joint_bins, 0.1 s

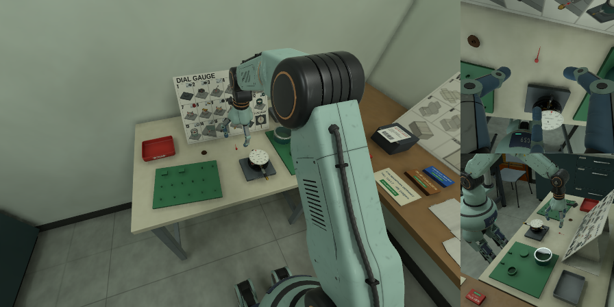R joints 1 34 77 0 60 110, 569 -13 105, -1 0 -100, -36 -93 0, 92, tips 0 -54 147, 46 27 147, -47 27 147. Torso joints 255. Base. Head -17 50. Camera 47 187 649, 62 -19 -77, -29 -96 0

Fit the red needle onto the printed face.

127 132 128 128 122 143 165 128 128 128 128 128 128 128 128 128 128 128 128 128 128 128
